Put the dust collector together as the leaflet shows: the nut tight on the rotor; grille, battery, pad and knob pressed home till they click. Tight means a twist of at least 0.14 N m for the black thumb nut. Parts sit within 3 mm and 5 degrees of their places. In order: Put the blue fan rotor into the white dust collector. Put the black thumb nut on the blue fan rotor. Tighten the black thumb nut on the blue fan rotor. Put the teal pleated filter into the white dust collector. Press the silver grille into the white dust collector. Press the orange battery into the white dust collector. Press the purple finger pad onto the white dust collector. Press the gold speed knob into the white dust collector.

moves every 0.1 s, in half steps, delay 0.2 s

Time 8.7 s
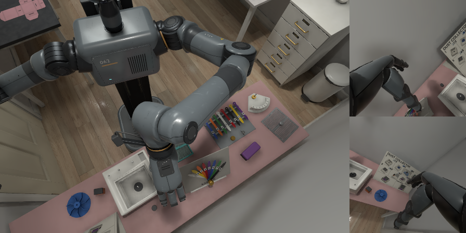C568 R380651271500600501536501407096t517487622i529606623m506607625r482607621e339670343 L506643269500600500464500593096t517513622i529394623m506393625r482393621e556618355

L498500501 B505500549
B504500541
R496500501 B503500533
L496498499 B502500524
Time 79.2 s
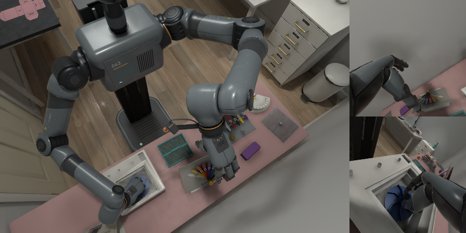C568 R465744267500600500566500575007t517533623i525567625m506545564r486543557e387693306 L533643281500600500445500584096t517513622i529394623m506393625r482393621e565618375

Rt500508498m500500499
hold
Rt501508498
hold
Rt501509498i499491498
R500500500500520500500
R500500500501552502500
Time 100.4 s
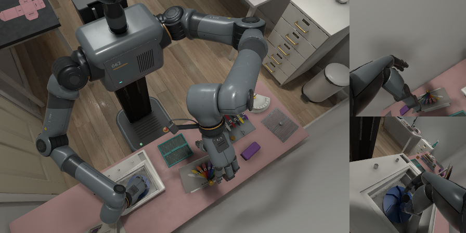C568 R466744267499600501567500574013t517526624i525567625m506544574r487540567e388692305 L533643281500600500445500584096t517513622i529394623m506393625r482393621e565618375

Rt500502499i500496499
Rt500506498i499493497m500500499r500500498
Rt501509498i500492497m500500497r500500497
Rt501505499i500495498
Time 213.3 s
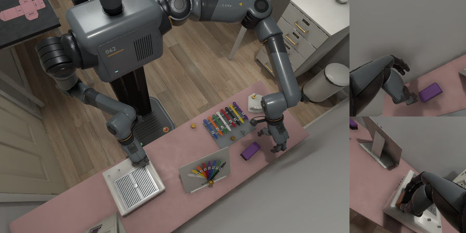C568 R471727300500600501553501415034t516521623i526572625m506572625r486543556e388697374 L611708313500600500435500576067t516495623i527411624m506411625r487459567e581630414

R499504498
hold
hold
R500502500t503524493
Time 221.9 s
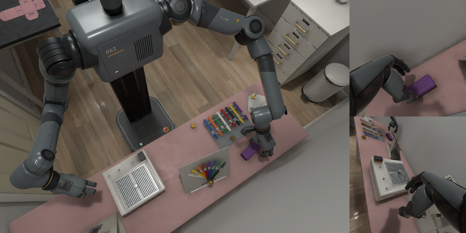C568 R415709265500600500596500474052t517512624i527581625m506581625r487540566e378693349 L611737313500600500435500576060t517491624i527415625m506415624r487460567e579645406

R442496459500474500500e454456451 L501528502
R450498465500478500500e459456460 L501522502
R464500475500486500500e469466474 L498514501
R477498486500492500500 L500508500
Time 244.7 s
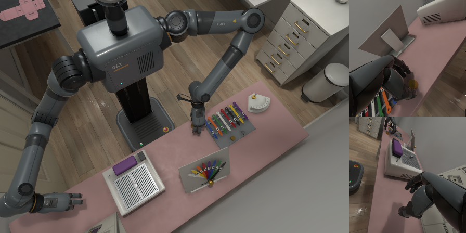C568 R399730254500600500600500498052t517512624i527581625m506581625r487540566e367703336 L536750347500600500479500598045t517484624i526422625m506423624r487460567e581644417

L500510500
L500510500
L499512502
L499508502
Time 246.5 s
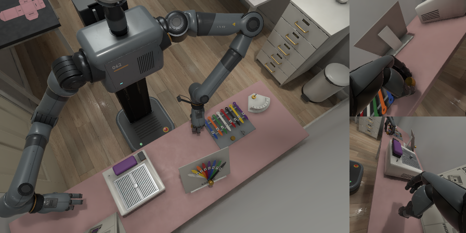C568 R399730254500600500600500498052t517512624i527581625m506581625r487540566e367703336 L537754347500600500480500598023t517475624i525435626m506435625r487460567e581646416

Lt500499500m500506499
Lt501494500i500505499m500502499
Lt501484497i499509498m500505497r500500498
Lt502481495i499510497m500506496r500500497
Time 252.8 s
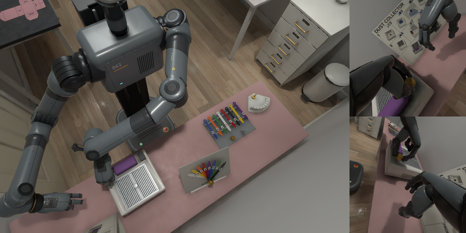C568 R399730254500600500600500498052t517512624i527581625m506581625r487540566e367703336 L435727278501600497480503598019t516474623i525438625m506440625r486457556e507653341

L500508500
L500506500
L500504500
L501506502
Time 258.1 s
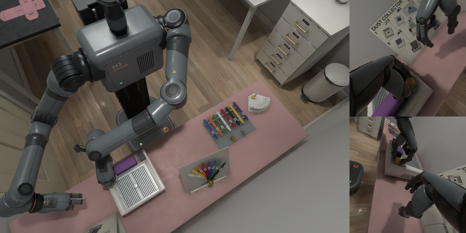C568 R399730254500600500600500498052t517512624i527581625m506581625r487540566e367702336 L435731278501600497480503598023t516477624i525436625m506439625r486457556e507658341

Lt500507500i501490500m500488500r500502504
Lt501507500r500503506
Lt501503500r500503507
Lt500498500r500501506
L500496500t500497500r500500504
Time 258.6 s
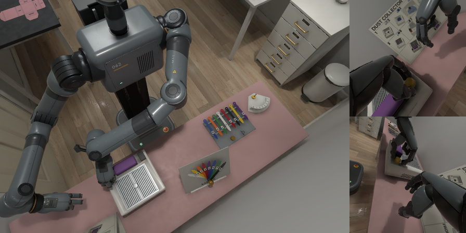C568 R399730254500600500600500498052t517512624i527581625m506581625r487540566e367702336 L435731278501600497480503598039t517483623i526427625m506428625r487459561e507658341

L500480500
L502460501r500500502
L506440505r500500501
L513428509m500500499e524444495
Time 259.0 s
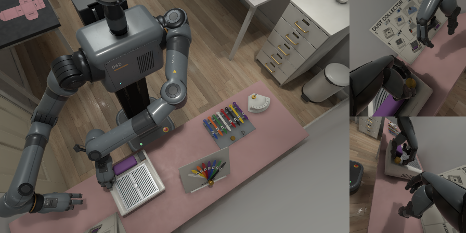C568 R399730254500600500600500498052t517512624i527581625m506581625r487540566e367702336 L435728278501600497480503598038t517481623i526426625m506426625r487460566e508655341

L531434520e539436497
L550446529502500499500
L563454536504500501500
L568460539
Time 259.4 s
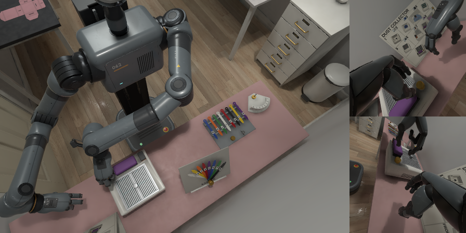C568 R398730254500600500600500498052t517512624i527581625m506581625r487540566e367703336 L440714281501600497480503598038t517481623i526426625m506426624r487460567e517644341

L571466542504500501500
L573474543
L576482545
L580490545
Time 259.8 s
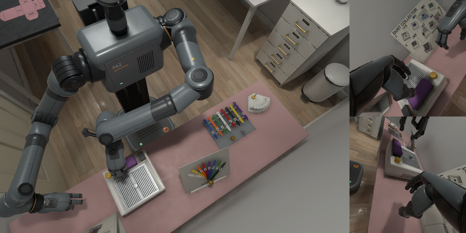C568 R399730254500600500600500498052t517512624i527581625m506581625r487540566e367703336 L454706290500600499480501598038t517481623i526426625m506426624r487460567e534637345

L582494545
L582494545
L578492546
L576492546
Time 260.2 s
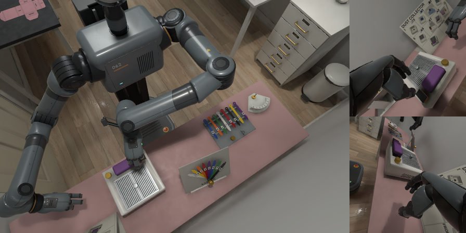C568 R399730254500600500600500498052t517512624i527581625m506581625r487540566e367703336 L471703299500600499480501598038t517481623i526426625m506426624r487460567e550634355

L578492546
L579492543
L572492539
L561494536
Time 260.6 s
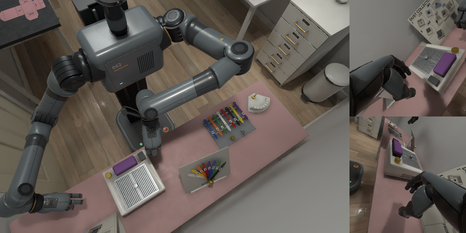C568 R399730254500600500600500498052t517512624i527581625m506581625r487540566e367703336 L488702309500600499480501598038t517481623i526426625m506426624r487460567e565631370

L543496527
L528498517
L515500508
L507500504
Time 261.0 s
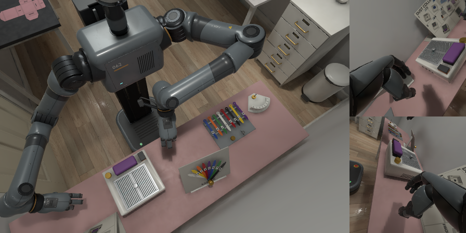C568 R399730254500600500600500498052t517512624i527581625m506581625r487540566e367703336 L500700316500600499480501598038t517481623i526426625m506426624r487460567e572629382

hold
L501500502
hold
hold
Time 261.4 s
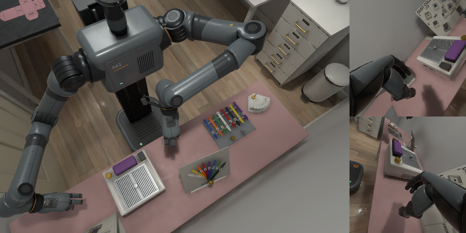C568 R399730254500600500600500498052t517512624i527581625m506581625r487540566e367703336 L502700317500600499480501598038t517481623i526426625m506426624r487460567e572629383

hold
hold
hold
hold
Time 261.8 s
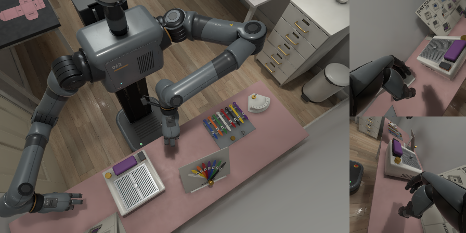C568 R399730254500600500600500498052t517512624i527581625m506581625r487540566e367703336 L501700317500600499480501598038t517481623i526426625m506426624r487460567e572629383

hold
hold
hold
hold
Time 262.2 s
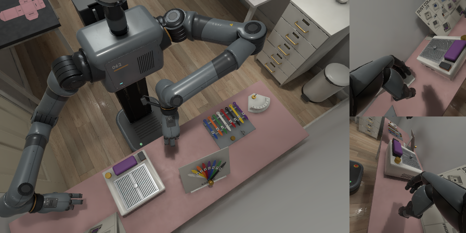C568 R399730254500600500600500498052t517512624i527581625m506581625r487540566e367703336 L501700317500600499480501598038t517481623i526426625m506426624r487460567e572629383

done
